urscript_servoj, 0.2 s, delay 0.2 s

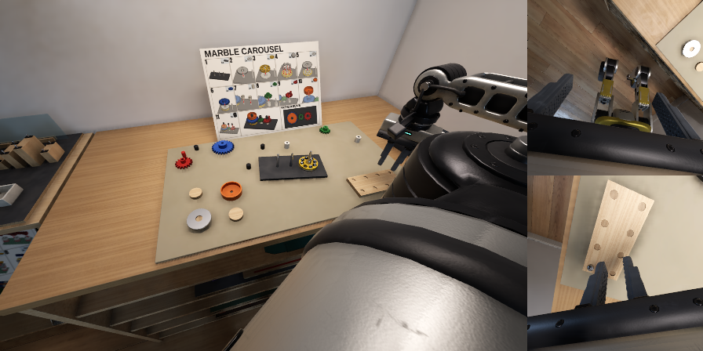R joints 90 132 -94 112 -91 85 -113, 128 -573 877, 0 0 -100, 100 6 0, 23. L joints 121 40 -80 113 124 -106 81, 317 129 1114, 0 0 -100, 0 -100 0, 110. Torso joints 355. Base. Head -46 46. Camera 96 -58 1229, 49 -50 -72, -72 -70 0
servoj([1.5626, 2.3098, -1.6451, 1.9584, -1.5944, 1.4901, -1.9784]) # right
rq_move(202) # right
servoj([2.1060, 0.6917, -1.4050, 1.9805, 2.1724, -1.8416, 1.4089]) # left
rq_move(0) # left
set_torso([0.355])
set_base([0.000, 0.000, 0.0000])
set_head([-0.7975, 0.7978])

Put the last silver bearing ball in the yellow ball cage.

servoj([1.5584, 2.4186, -1.6694, 1.9020, -1.5988, 1.4627, -2.1432]) # right
rq_move(199) # right
servoj([2.1070, 0.6909, -1.4047, 1.9792, 2.1727, -1.8426, 1.4086]) # left
set_base([0.000, 0.000, 0.0003])
